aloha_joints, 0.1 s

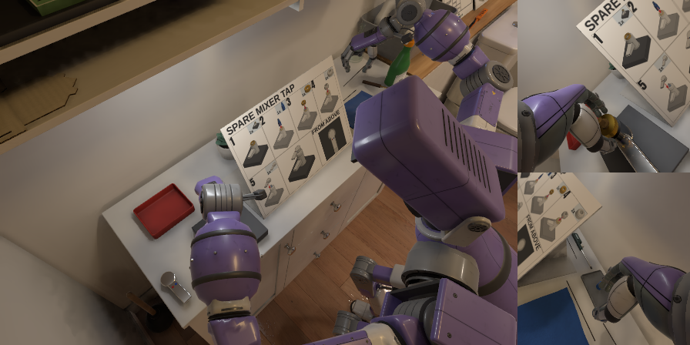R joints 122 99 -62 89 106 -79 -23, 426 -536 158, 0 0 -100, 97 26 0, 38, tips 15 20 124, 24 73 126, 7 74 125, -10 40 66. L joints 142 46 -93 102 89 -61 22, 581 104 122, 0 1 -100, -80 61 1, 51, tips 15 -14 124, 23 -80 125, 6 -80 125, -10 -40 66. Torso joints 256. Camera 308 401 825, 27 -51 -82, -89 -45 -2
[2.472, 0.809, -1.618, 1.786, 1.546, -1.073, 0.377, 0.53, 0.015, -0.014, 0.124, 0.023, -0.080, 0.125, 0.006, -0.080, 0.125, -0.010, -0.040, 0.066, 2.123, 1.734, -1.085, 1.561, 1.842, -1.373, -0.399, 0.40, 0.015, 0.020, 0.124, 0.024, 0.073, 0.126, 0.007, 0.074, 0.125, -0.010, 0.040, 0.066, 0.256]

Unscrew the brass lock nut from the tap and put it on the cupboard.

[2.365, 0.780, -1.499, 1.591, 1.864, -1.132, -0.293, 0.53, 0.015, -0.014, 0.124, 0.023, -0.080, 0.125, 0.007, -0.080, 0.125, -0.010, -0.040, 0.066, 2.123, 1.734, -1.085, 1.561, 1.841, -1.374, -0.399, 0.40, 0.015, 0.020, 0.124, 0.024, 0.073, 0.126, 0.006, 0.073, 0.125, -0.010, 0.040, 0.066, 0.256]
